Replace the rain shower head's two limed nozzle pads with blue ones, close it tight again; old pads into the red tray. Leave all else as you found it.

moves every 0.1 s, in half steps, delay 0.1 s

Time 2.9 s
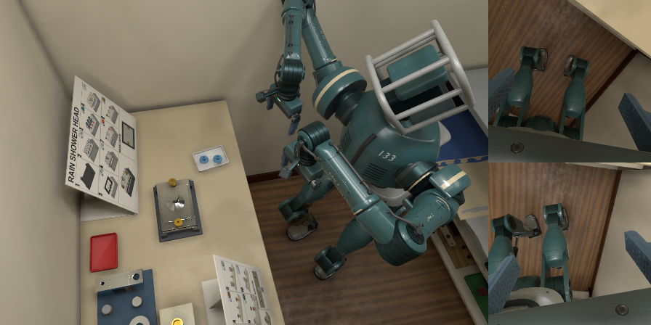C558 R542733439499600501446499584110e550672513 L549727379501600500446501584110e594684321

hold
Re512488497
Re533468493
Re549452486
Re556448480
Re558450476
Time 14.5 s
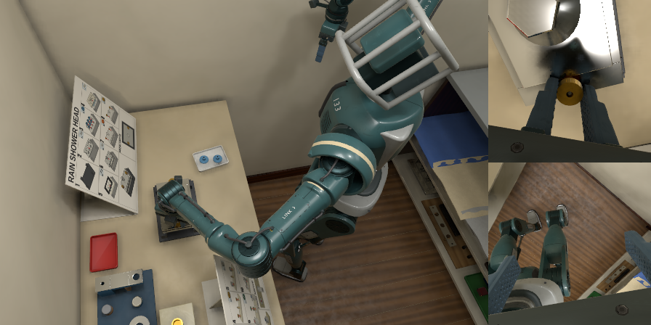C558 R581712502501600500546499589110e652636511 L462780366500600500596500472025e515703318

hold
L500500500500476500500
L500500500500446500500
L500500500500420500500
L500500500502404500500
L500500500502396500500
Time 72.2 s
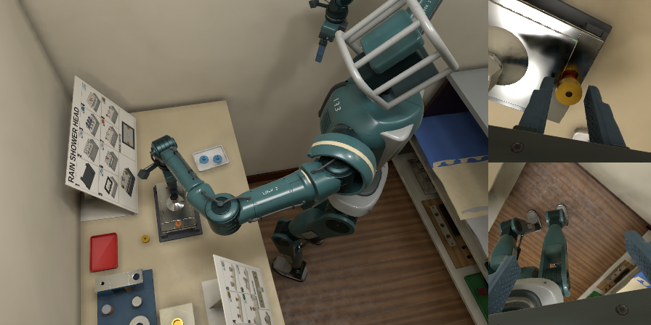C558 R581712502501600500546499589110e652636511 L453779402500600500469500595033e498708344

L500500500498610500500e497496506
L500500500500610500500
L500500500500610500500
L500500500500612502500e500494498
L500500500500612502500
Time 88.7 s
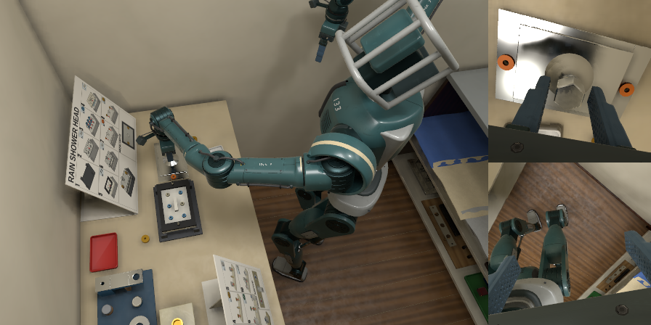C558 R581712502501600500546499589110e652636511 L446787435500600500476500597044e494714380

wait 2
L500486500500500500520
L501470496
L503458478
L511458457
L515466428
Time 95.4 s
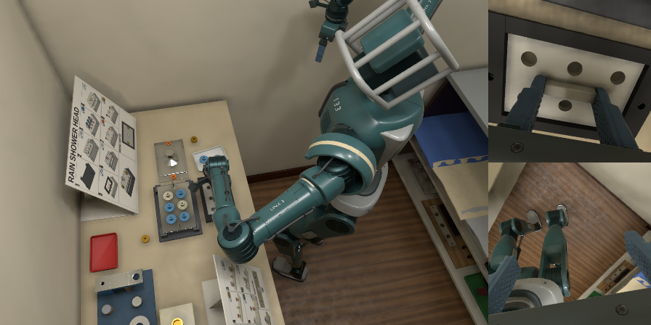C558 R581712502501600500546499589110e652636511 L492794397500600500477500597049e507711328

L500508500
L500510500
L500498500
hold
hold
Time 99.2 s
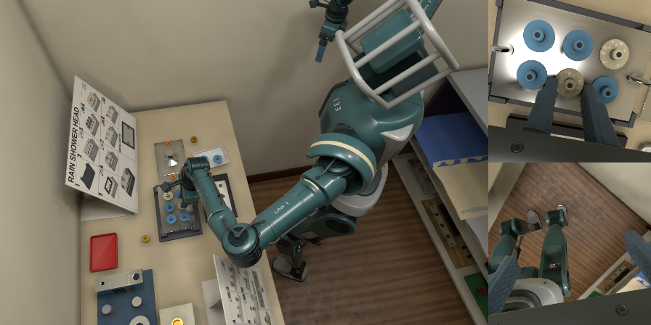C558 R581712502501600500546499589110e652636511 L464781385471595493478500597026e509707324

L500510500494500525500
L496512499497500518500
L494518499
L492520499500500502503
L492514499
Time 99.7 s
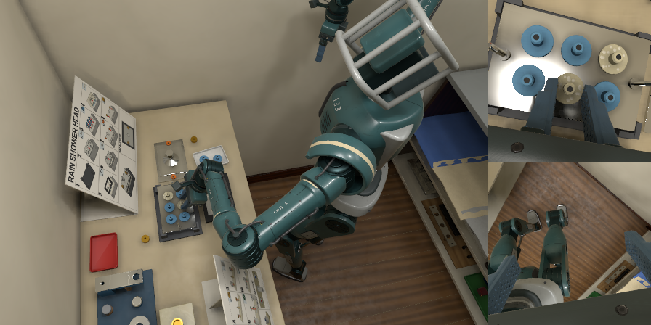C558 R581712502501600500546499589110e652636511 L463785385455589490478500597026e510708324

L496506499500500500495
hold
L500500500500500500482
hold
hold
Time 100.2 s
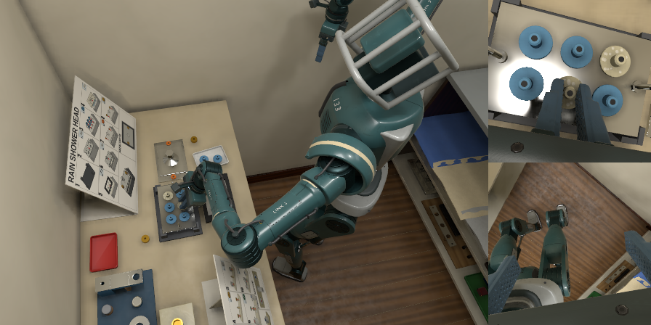C558 R581712502501600500546499589110e652636511 L462786385455589490477500597013e509709325

hold
hold
L500498500500500500496
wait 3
L500486500
L498470498
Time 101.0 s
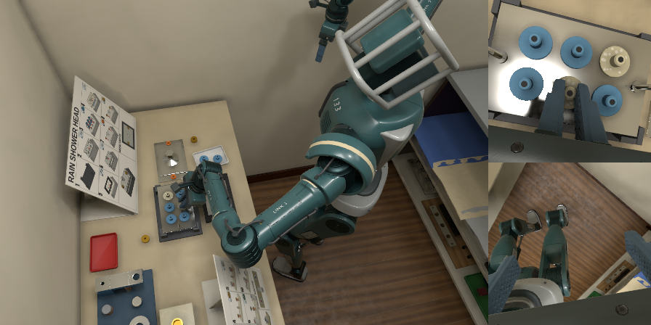C558 R581712502501600500546499589110e652636511 L462786385455589490477500597012e509709325

L491458494
L478456486500502500500
L452468472
L428486456500502500500
L413498450500502500500
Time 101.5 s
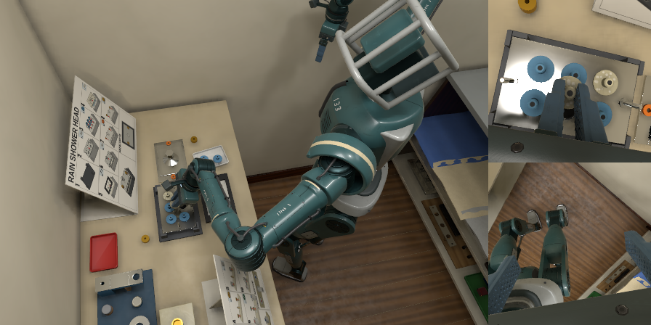C558 R581712502500600500546499589110e652636511 L455777381455589490478500598012e511706322

L405502445
L405504445500504502500e490496511
L405504445e483496520
L405504447500504502500
L405504445
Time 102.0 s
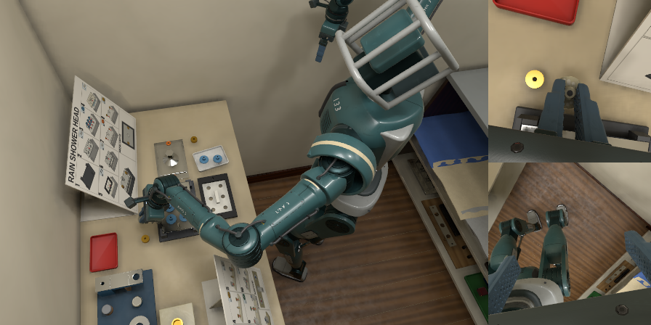C558 R581712502500600500546499589110e652636511 L430777366455589491481500598012e510705324

L405506445500502500500
L407508447500502500500
L420522455
L437536464500502502500
L463540478
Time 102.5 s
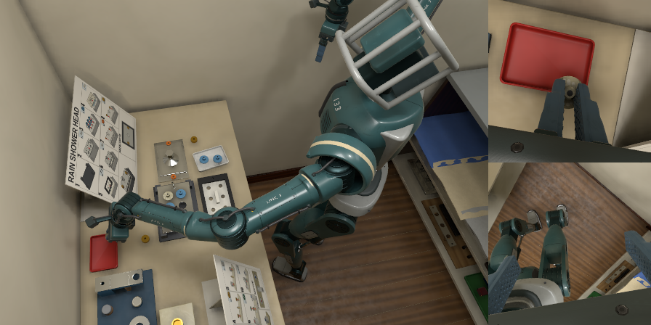C558 R581712502500600500546499589110e652636511 L407781353455589492483500598012e502709336

L485536492
L496522499
hold
hold
hold
L502510500
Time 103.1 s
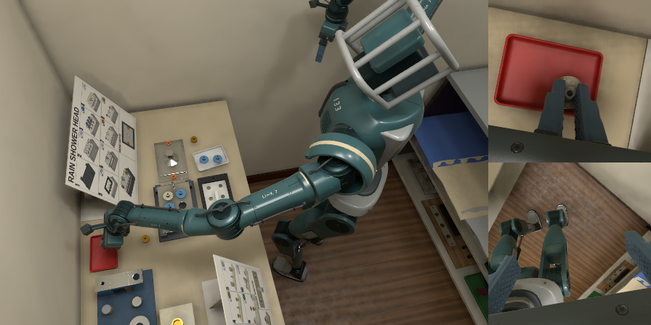C558 R581712502500600500546499589110e652636511 L404787351454589493483500599012e499714344

L502520500
L500522500
L500520500
L500516502
L500514500
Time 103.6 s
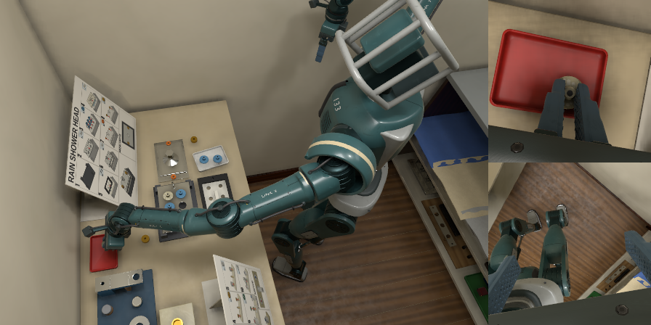C558 R581712502501600500546499589110e652636511 L404790351454589493483500599012e499717346

hold
hold
L500502500
L500506500
L500510500
L500500500
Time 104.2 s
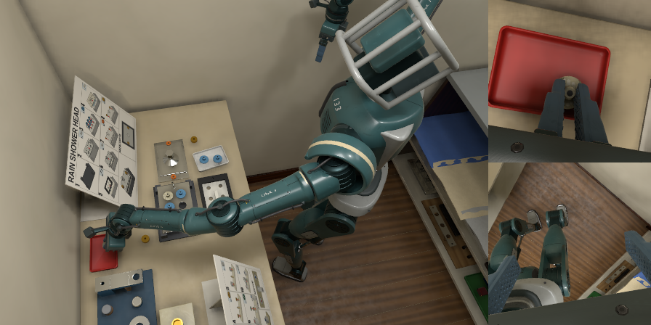C558 R581712502500600500546499589110e652636511 L404792351454589493483500599012e499718347

hold
hold
hold
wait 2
L500500500500500500515
L500500500500502500512
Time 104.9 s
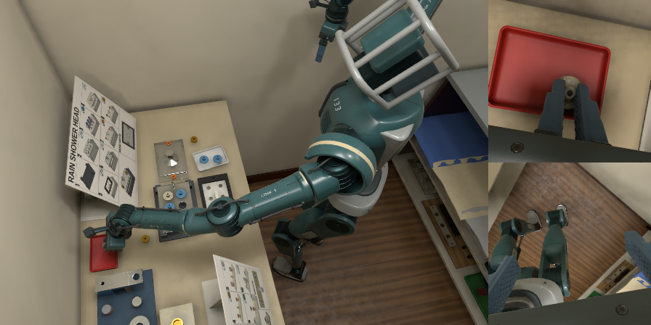C558 R581712502501600500546499589110e652636511 L404792351454589492483500599012e499718347

hold
L500500500500500500500
hold
hold
L506486503
L515470506
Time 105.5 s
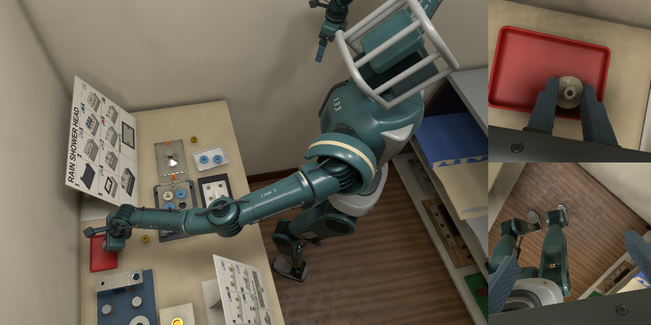C558 R581712502501600500546499589110e652636511 L404792351454589493484500599024e499718347

L528450513
L542440527500500498503
L553438547501500496500
L563446565501500492505
L568464580502500486500
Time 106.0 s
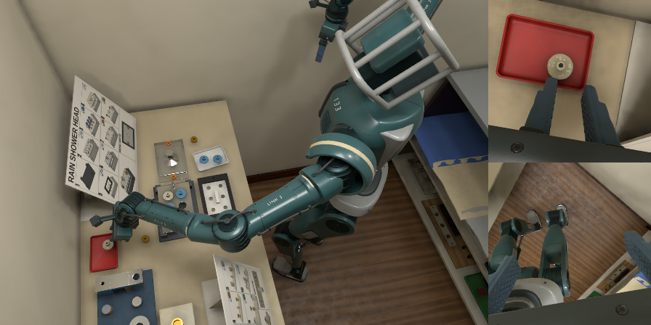C558 R581712502501600500546499589110e652636511 L411781355455589493484500599027e504709333

L569482588503500482504e498484502
L568490594503498482500e492488513
L570494596503498482503e486494522
L570496594505500481500
L571498592505500481500
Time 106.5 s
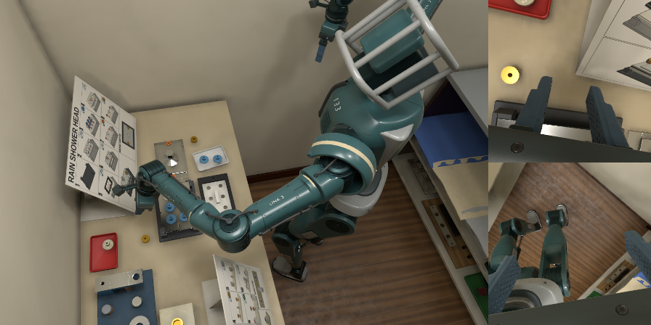C558 R581712502501600500546499589110e652636511 L431774379467594494482500598037e503706333

L573500590503500482500
L575504591503500482503
L575506591503498482500e481500542
L575508589503498482500
L575508587503500482500
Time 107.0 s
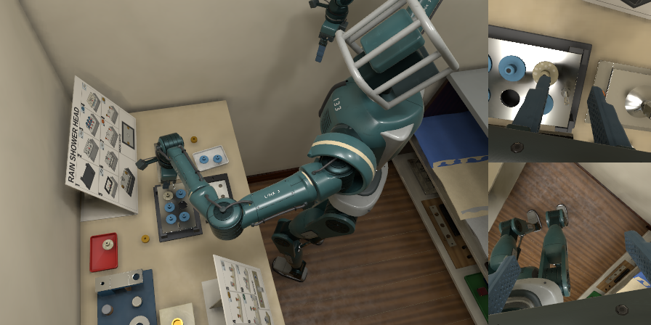C558 R581712502501600500546499589110e652636511 L450774403483598497482500598040e499707342

L577512587503500482500
L577516587504500485500
L574520584504498486500
L565530575502498488500e491516555
L553536563501500492500
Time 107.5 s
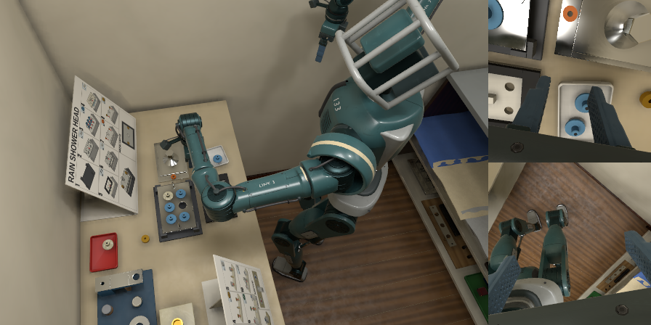C558 R581712502501600500546499589110e652636511 L468777423495600499481500598040e495711356

L536534544
L524526526
L512514512
hold
hold
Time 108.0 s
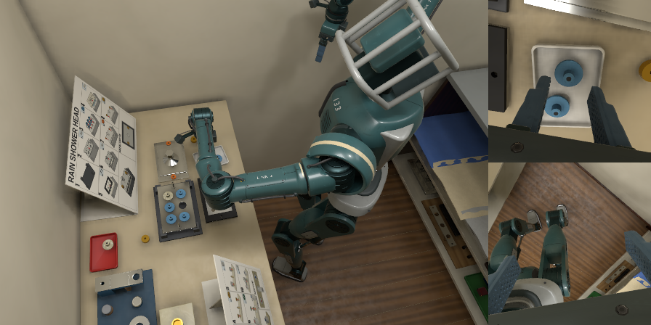C558 R581712502501600500546499589110e652636511 L478785436500600500481500598040e494715365

hold
L498516498500500500485
L497532495500500500484
L497540495
L498534500
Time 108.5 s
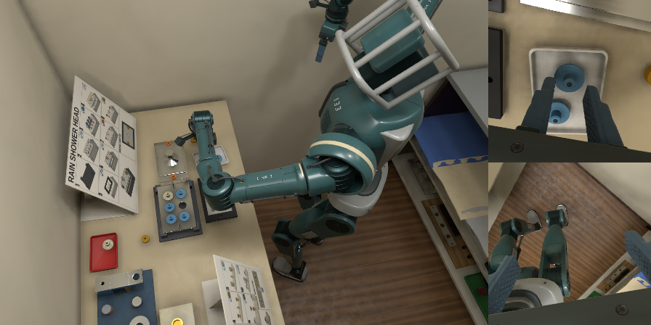C558 R581712502501600500546499589110e652636511 L478789436500600500481500598026e495716365

L500520500
hold
hold
L500500500500500500484
hold
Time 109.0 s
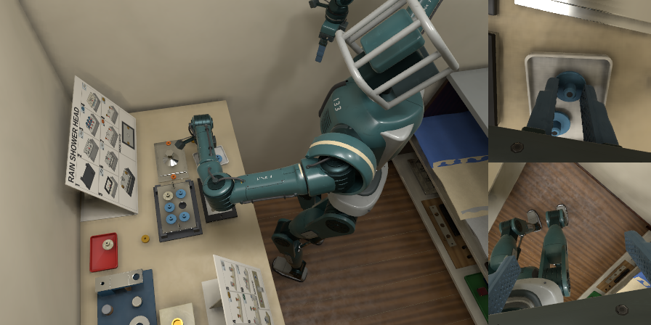C558 R581712502501600500546499589110e652636511 L478793436500600500481500598024e495719365

hold
hold
hold
hold
L500484500500500500497
L500466500500500500497
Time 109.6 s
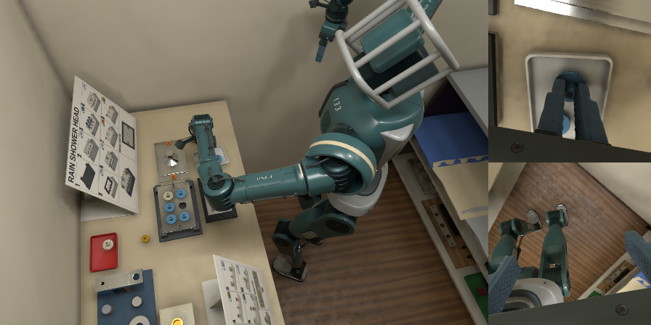C558 R581712502501600500546499589110e652636511 L478793436500600500481500598012e495719365

L498444498500500500504
L499432492
L491440470
L482462445e504474446
L474482419500498500500e511480431
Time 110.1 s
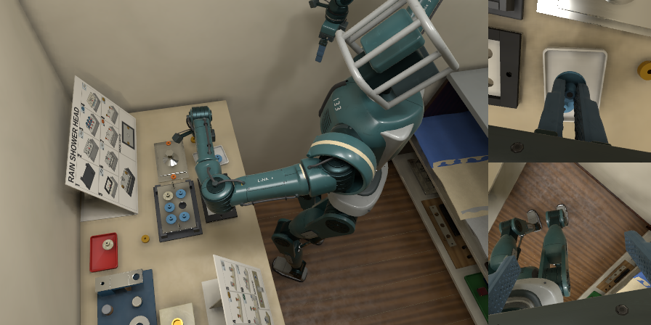C558 R581712502501600500546499589110e652636511 L477779431500600500481500598012e494713361

L471496402e519486420
L470500396500498500500e525490417
L468500396e529486421
L468500396500498500500
L468502398
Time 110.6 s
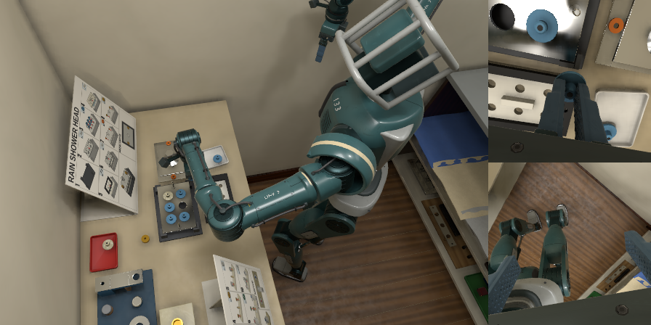C558 R581712502501600500546499589110e652636511 L470777409500600501480499598012e500709341

L472504407498498500500
L476508419498498500500
L484518445
L490524472
L495518491
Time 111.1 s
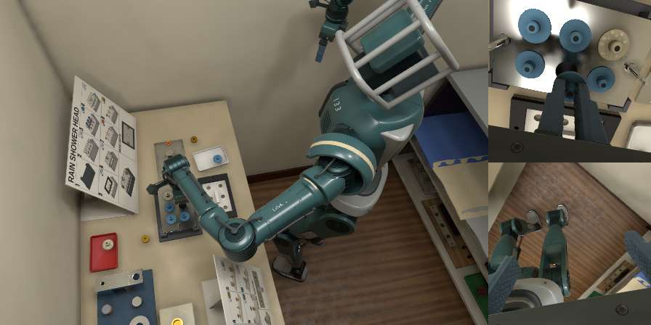C558 R581712502500600500546499589110e652636511 L464779386500600500478500598012e507707328

L498506498
hold
hold
L500508500
L500518500
L502522500
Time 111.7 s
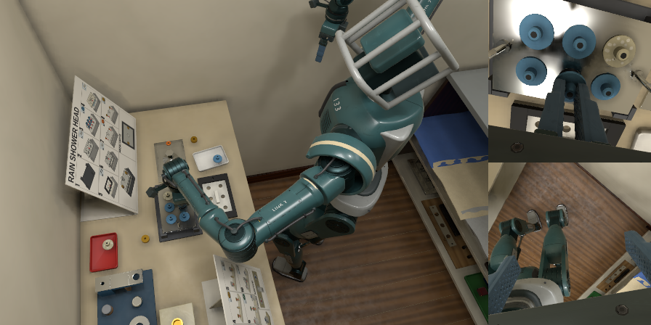C558 R581712502501600500546499589110e652636511 L463782385500600500478500598012e507708328

L500518500
L500514500
L500512502
hold
hold
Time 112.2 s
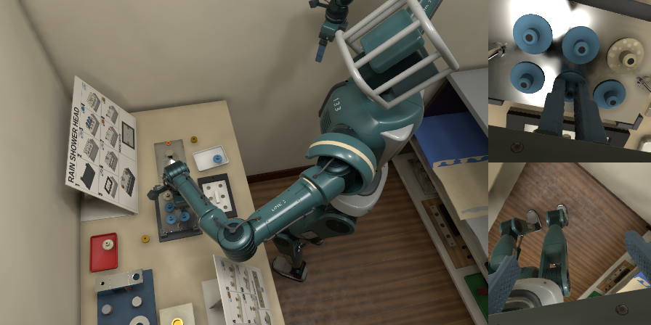C558 R581712502501600500546499589110e652636511 L463786385500600500478500598011e507710329

hold
L500500500500500500514
L500500500500500500508
hold
hold
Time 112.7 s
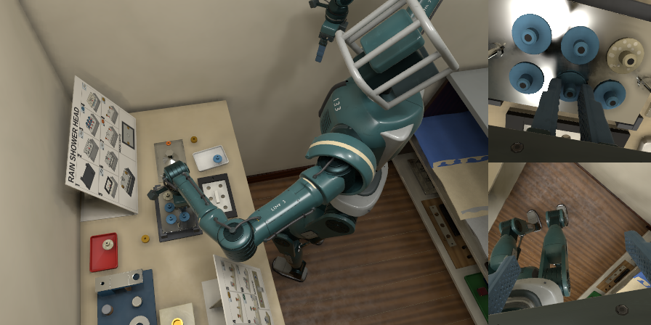C558 R581712502501600500546499589110e652636511 L463787385500600500478500598019e507710329

L500502500
L500508500
L500508500
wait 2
L500492498
L500478500500500500521
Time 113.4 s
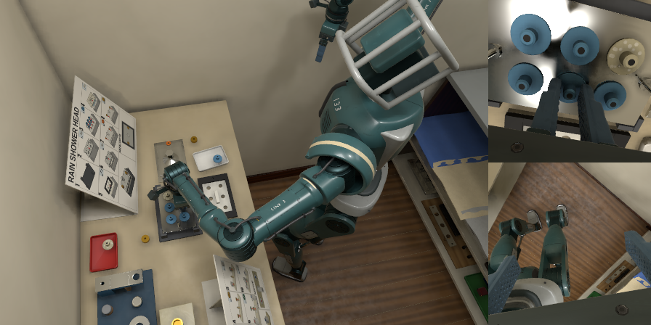C558 R581712502500600500546499589110e652636511 L463787385500600500478500598020e507710329

L496460501
L491448507e498478498
L473452516
L457466528
L448488534
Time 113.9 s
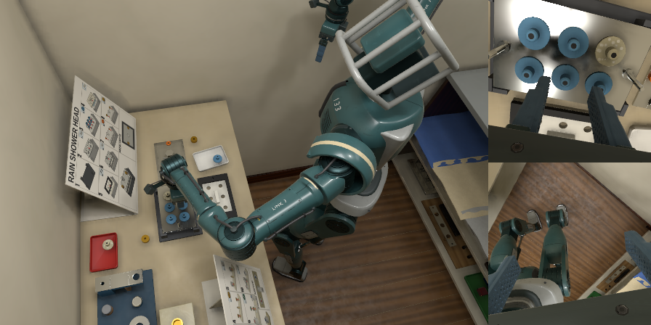C558 R581712502500600500546499589110e652636511 L460778387500600500478500598041e506707329

L450504533
L466516523
L482520511
L493514503
hold
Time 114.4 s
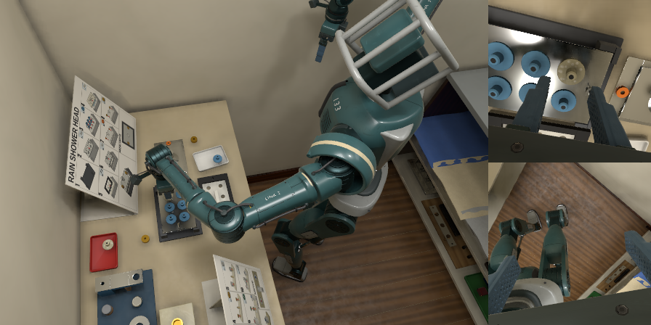C558 R581712502501600500546499589110e652636511 L450779393500600500478501598041e500709340

hold
hold
L500500500500496502503
L500502500495490505496
L500504500492484511500
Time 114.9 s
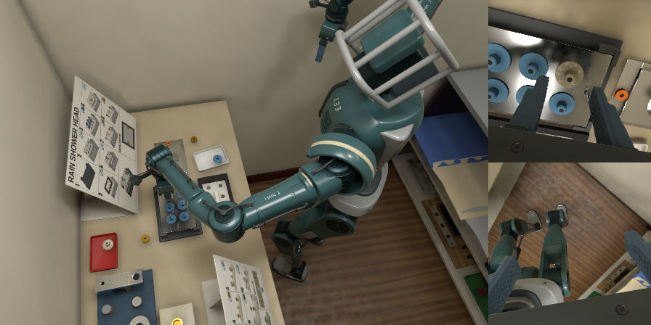C558 R581712502501600500546499589110e652636511 L450779394499600499476500597044e500709340

L500504502490480515490
L500504500487476516500
L502504502487474518497
L502506502487474520500
L502506502487474520497e494498513
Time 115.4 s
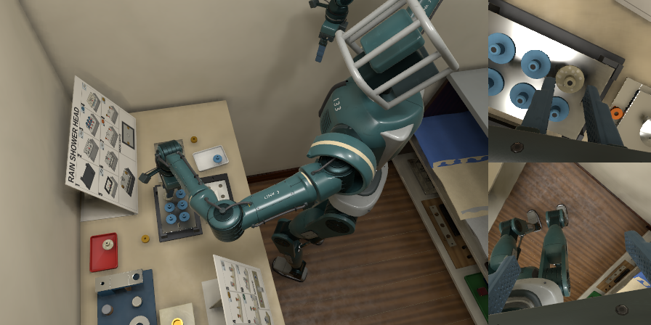C558 R581712502501600500546499589110e652636511 L450780394488599489459505591031e500709341

L502506502489474520500
L500504502490474523500
L502504500490474523500
L502506500491476521497
L500508500493482517500
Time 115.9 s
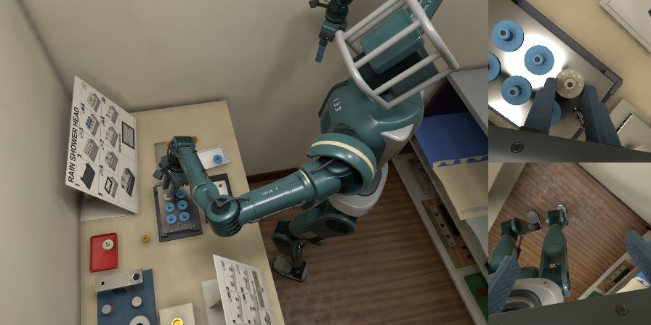C558 R581712502501600500546499589110e652636511 L451782394472592473436503577025e498710344

L496512497496488514500
L495518495
L493520493500498502500
L495514493
hold
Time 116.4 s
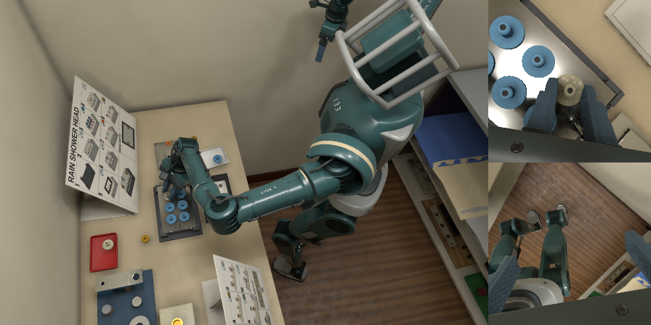C558 R581712502501600500546499589110e652636511 L449785393467589468430500571025e498712347

hold
L500500500500500500484
hold
hold
hold
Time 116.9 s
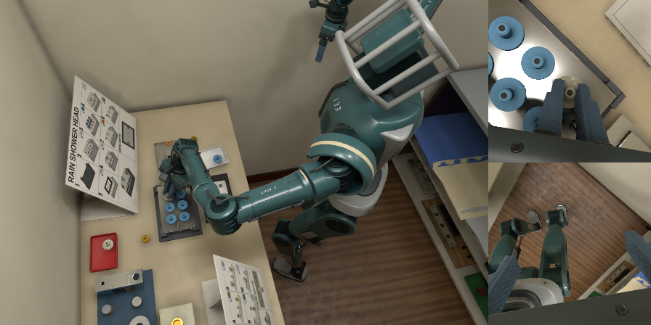C558 R581712502501600500546499589110e652636511 L449786393467589468430500571012e498713347

hold
L500500500500500500496
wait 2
L500484500
L498468500
L491454491500502500500
L481452479500508500500e503474480
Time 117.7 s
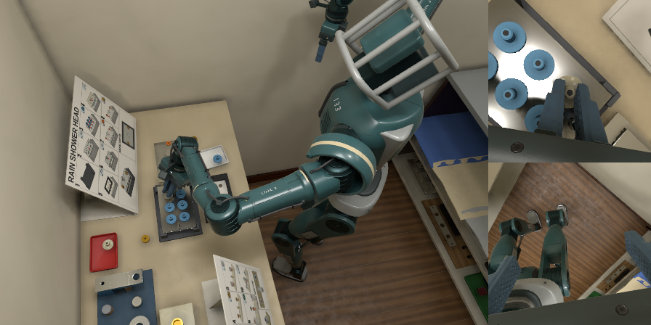C558 R581712502501600500546499589110e652636511 L449782393467589468430500572012e498711346

L462466456500514498500e512474463
L444484434500520498500e517484458
L432496418500524500500e522486453
L428498416500526502500
L429500414500526502500
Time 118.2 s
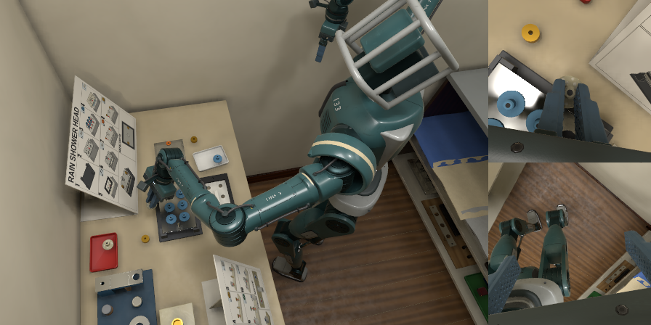C558 R581712502501600500546499589110e652636511 L436776378463589474443500582012e501706337

L430504414500526500500
L431506414500526500500
L430506416500528502500
L430508414500528502500
L432512416500526502500
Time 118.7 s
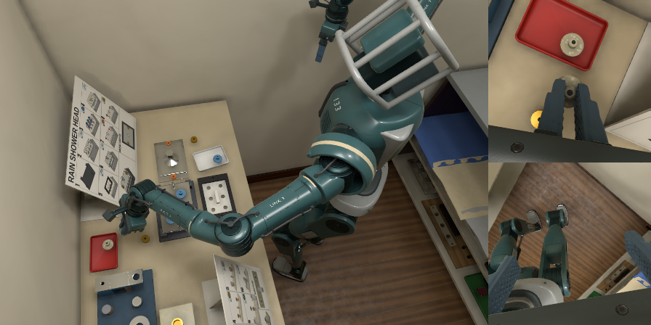C558 R581712502500600500546499589110e652636511 L418777355458589484464500593012e505707331

L442524428500524502500
L454538444500518502500
L473542467500512502500
L488538488
L498522500
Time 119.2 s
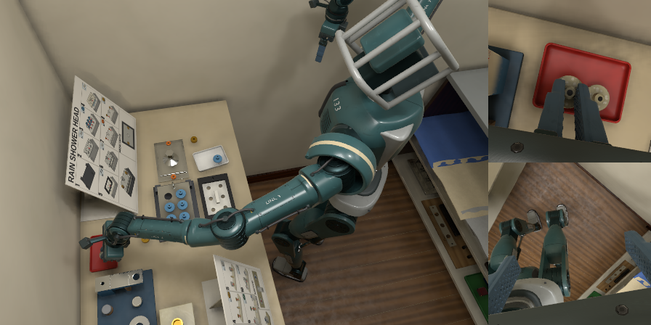C558 R581712502500600500546499589110e652636511 L406785340455589491480499598012e502713337

L500508502
hold
hold
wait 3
L502500502
hold
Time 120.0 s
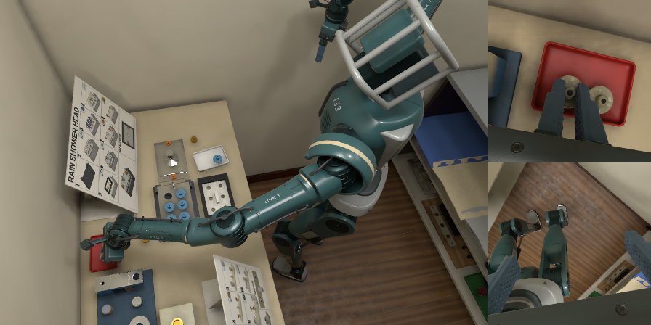C558 R581712502501600500546499589110e652636511 L406787340454589491480500598012e502714339

L500500500
hold
hold
L500510500
L500520500
L500524500
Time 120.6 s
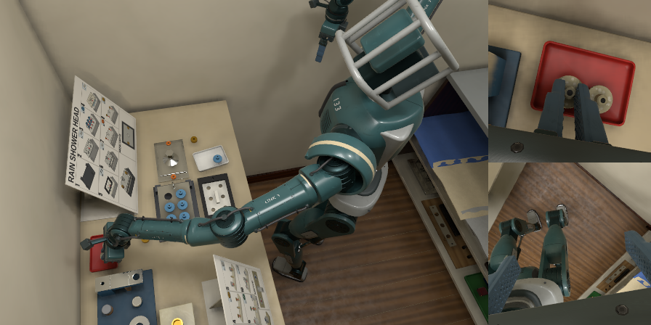C558 R581712502501600500546499589110e652636511 L406787340455589491480499598012e502715339

L500520500
L500516500
L500512500
L500506500
L500504500
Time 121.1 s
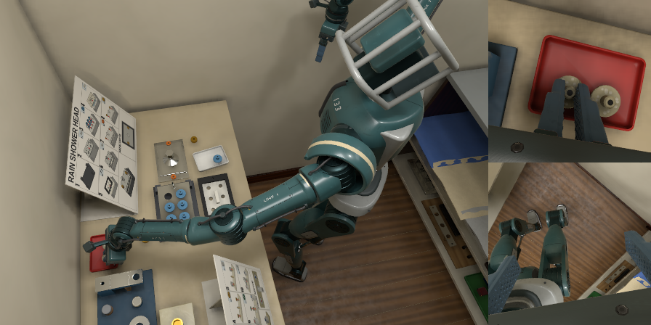C558 R581712502500600500546499589110e652636511 L406792340454589491480499598012e501717342

hold
hold
L500502500
hold
hold
hold
L500500500
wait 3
L500502500500500500515
L500502500500500500512
L500504500
hold
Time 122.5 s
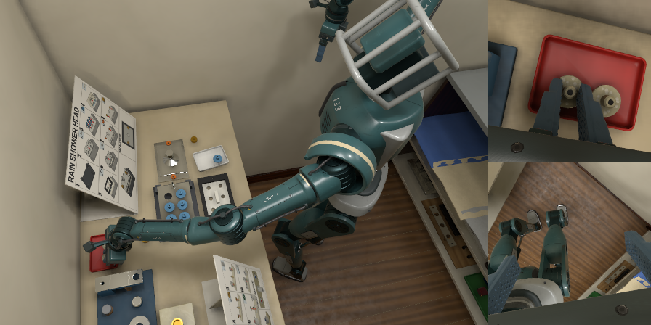C558 R581712502501600500546499589110e652636511 L406792340455589491480500598022e501718342

hold
hold
L502486500
L505472505
L508460515
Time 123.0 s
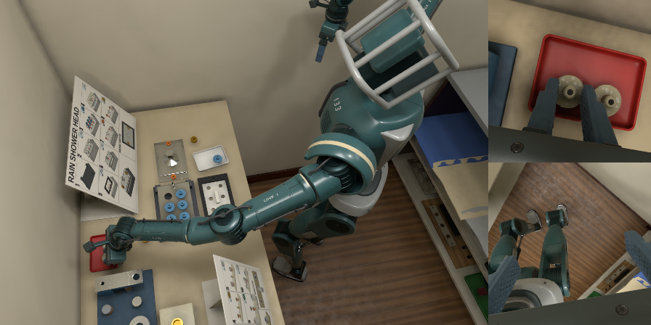C558 R581712502501600500546499589110e652636511 L406792341455589491480500598024e501717341

L509456534500500498504
L518452555
L531454572501500496500
L550466581501500492500
L564478583502500488503
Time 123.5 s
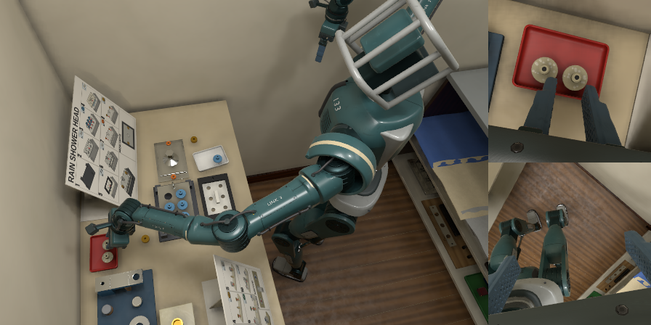C558 R581712502501600500546499589110e652636511 L410780351456589491480500598028e503710334

L572490582502500488500e506484487
L574494581504500486503e501486494
L577496579504500486500
L579496579502500486503
L578498581502500486500
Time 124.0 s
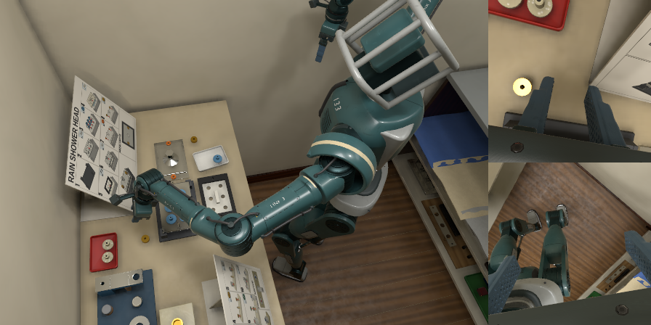C558 R581712502501600500546499589110e652636511 L427776370464593493479500598034e505707331

L576498583504500485500
L578500581504500485500
L578502581502500484503e486500524
L578504581502500484500e483498530
L579504579502500484500
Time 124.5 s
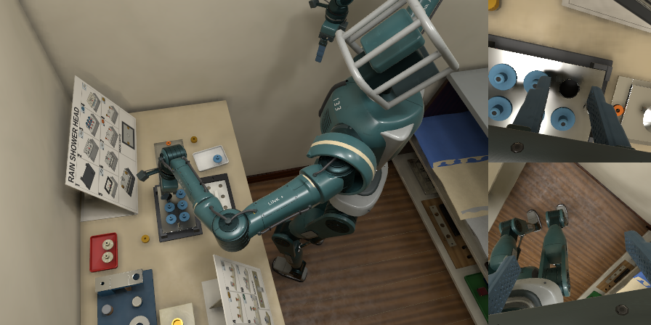C558 R581712502501600500546499589110e652636511 L449776394477597495479500598040e502707335

L579508579502500484500
L579510579504500485500
L579510579504500485500
L579510579504500485500
L579514579502500484500e485516554
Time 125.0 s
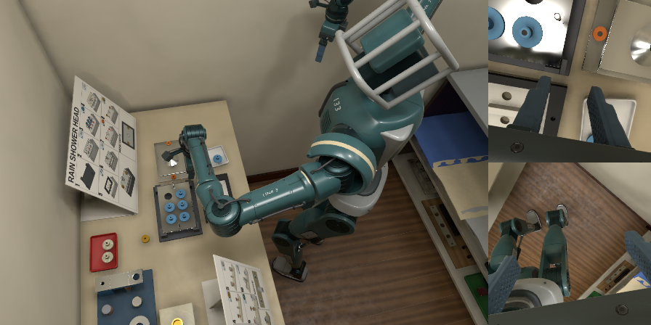C558 R581712502501600500546499589110e652636511 L468777412488599498479500598040e498710345

L575518577502500486500e487516559
L566524569502500490500e489514557
L555528559e494520552
L540524545
L524518528
